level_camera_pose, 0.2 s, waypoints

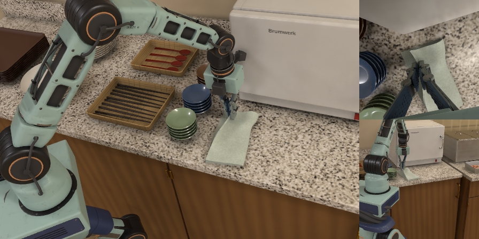R 15 870 909, 5 99 9, 89 0 -45, 3. Camera 1734, -11 69 72, 99 16 0
R504717477505599509589500455003

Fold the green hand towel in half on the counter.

R504717478505599509589500455005
